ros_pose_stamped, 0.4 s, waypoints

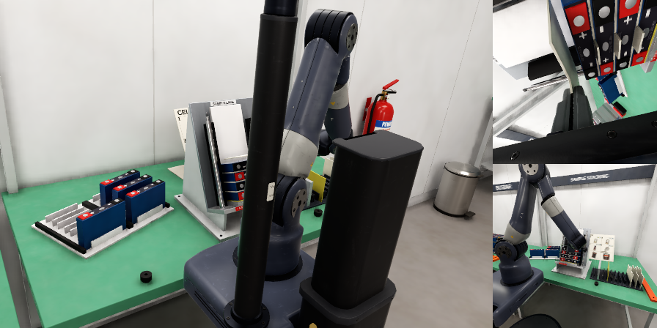R 333 -201 263, 77 53 -36, -43 2 -90, 2. Base. Camera -506 548 704, 71 -58 -40, -60 -80 8
pose: {position: {x: 0.3333, y: -0.2012, z: 0.2625}, orientation: {x: -0.673, y: 0.476, z: -0.197, w: 0.531}}
gripper: {position: 0.0018}
base: {forward: 0.0000, left: 0.0000, turn_left: 0.000}

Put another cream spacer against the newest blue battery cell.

pose: {position: {x: 0.3600, y: -0.2031, z: 0.2417}, orientation: {x: -0.673, y: 0.476, z: -0.197, w: 0.531}}
gripper: {position: 0.0004}
